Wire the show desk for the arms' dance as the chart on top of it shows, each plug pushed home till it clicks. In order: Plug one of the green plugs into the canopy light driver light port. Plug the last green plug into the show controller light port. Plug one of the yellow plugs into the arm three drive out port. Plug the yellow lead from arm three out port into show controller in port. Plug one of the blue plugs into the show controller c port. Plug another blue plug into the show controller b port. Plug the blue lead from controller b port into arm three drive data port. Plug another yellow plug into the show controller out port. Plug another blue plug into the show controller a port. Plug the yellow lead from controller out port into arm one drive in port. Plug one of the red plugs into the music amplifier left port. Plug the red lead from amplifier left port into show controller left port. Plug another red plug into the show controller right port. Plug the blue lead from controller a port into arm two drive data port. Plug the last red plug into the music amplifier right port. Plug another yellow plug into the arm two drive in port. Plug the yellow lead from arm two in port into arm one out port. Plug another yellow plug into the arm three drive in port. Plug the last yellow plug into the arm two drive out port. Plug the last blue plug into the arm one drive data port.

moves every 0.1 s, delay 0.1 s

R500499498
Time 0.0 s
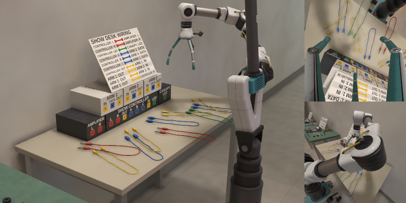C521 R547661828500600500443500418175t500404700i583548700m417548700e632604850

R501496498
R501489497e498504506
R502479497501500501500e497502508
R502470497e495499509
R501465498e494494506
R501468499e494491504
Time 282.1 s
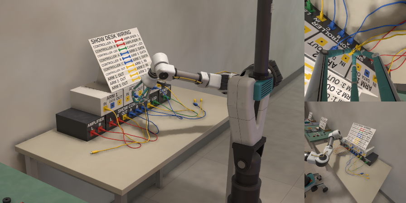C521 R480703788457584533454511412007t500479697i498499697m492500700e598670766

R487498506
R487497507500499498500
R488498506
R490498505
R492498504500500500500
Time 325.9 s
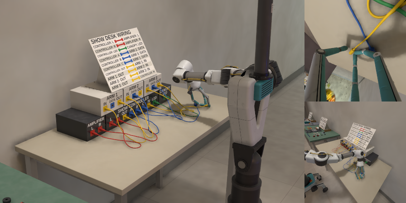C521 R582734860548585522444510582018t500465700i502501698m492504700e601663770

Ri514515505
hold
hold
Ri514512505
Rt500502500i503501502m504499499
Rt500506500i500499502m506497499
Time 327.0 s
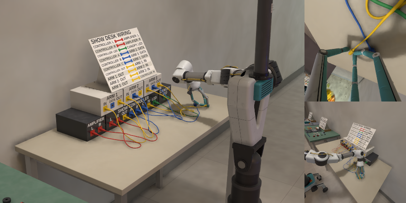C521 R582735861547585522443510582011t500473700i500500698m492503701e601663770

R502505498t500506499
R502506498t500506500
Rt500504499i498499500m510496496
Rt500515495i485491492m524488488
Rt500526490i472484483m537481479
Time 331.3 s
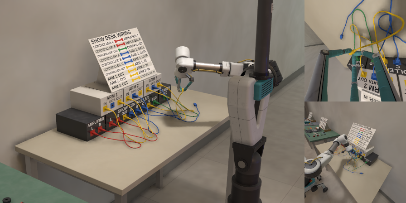C521 R541702831500585553402511482007t500481698i498500697m492500700e629655774

R471493479500476501500e505495501
R471493480500476500500
R470494479500476500500
R469496479500476500500
R468496478500476500500
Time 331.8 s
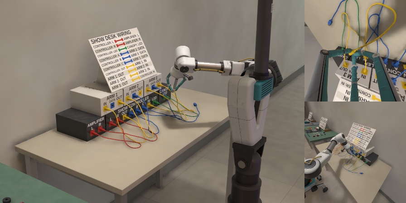C521 R528700823482585550414511451007t500481698i498500697m492500700e630654774

R467497478500476500500
R466498477500476500500
R464498476500476501500
R462499475501476501500
R460500476501477501500
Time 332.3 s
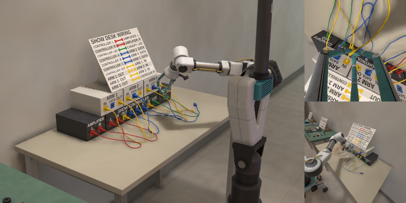C521 R512699814466585541435511425007t500481698i498500697m492500700e626655774

R462503482501480500500
R466506491500484500500
R474508498500489500500
R482508503
R491505504
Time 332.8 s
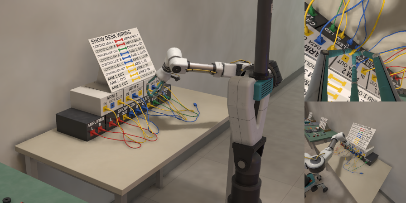C521 R499702810458585533453511413007t500481698i498500697m492500700e619657774

hold
R499499500
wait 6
R500499499
R500499500
hold
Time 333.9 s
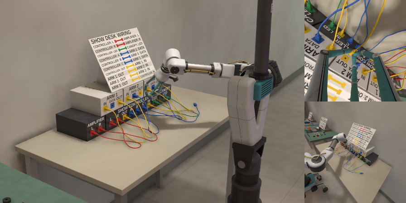C521 R497703811458584533453511412007t500481698i498500697m492500700e618657774

hold
hold
R497498501500499500500
R493498503
R489498506500497499500
R487498508500497499500
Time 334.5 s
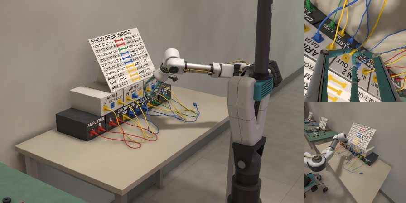C521 R496703812458584533454511412007t500481698i498500697m492500700e616657774

R486498508499496499500
R487498508499497499500
R490498507
R491498505
R494498504
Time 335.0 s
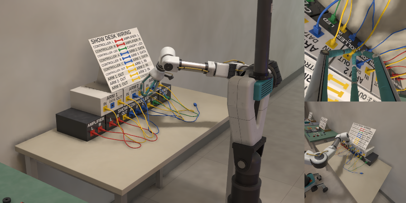C521 R491703815458586530458511410007t500481698i498500697m492500700e610656773

R495498502
R496498502501500500500e495497500
R496498501
R496498502
R495498502t500520493i476484486m535484482
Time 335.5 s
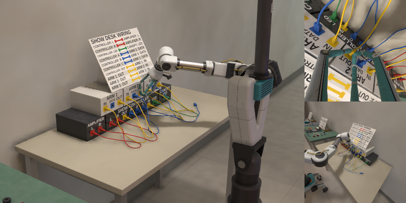C521 R489703816458585530458511410006t500481698i498501697m492500700e608656773

R494498503t500523492i472483483m538482479
R494497503t500526490i469481480m541481476
hold
Rt500525491
R496498501
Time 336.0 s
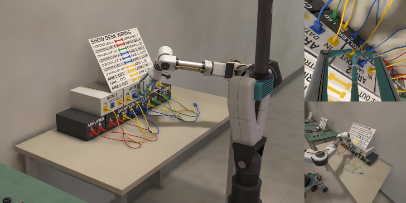C521 R488703817458586530458511410005t500482697i499501697m493501700e606655773

hold
hold
R495499502
R494499503
R492499504
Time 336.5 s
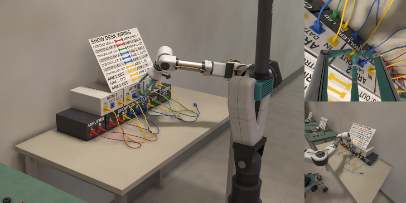C521 R488703817458586530458511410005t500482697i499502697m493501700e606655773

R491498505
R491499505
R492499504
R492499504
hold
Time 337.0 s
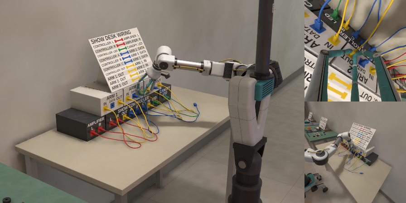C521 R487703818458586530457511410004t500483696i500502697m495501700e604655772

hold
R495500502
R497500500
R500500498
R502499497
hold
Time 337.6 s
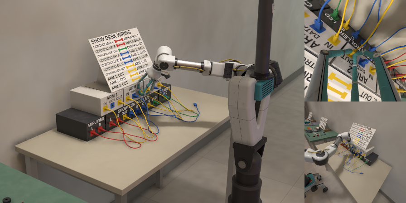C521 R487703818458585531458511410004t500482697i500502697m494501700e605656772

R501499497
hold
hold
R500499498t500517495i476484487m531485483
Rt500516495i478485488m530486484
Rt500489500i506502503m501503499
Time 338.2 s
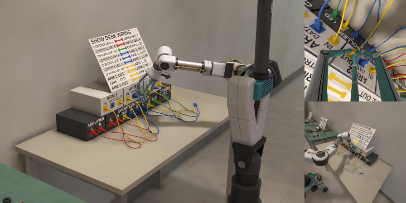C521 R487703818458585531458511410005t500481697i500501697m494500700e606656773

hold
Rt500490499
Rt500491501
Rt500494502
hold
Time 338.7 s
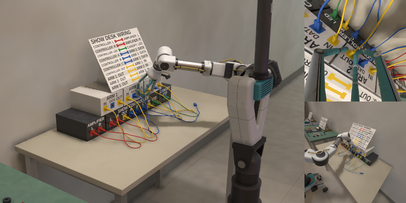C521 R487703818458585531458511410019t500465698i506503700m494503700e606656773

Rt500500502
Rt500500501
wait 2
R504494495
R509488491
R518482489500501500500
R528479492500503500500
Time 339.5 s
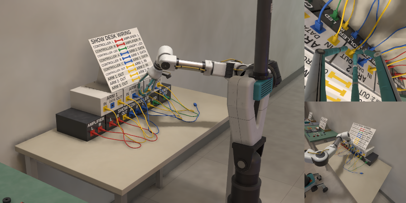C521 R489700816458585531458511410020t500465699i506503700m494503700e609655773

R538483502500508501500
R547488514500512502500
R552495524500516502500
R554499530500519503500
R553503532500521503500
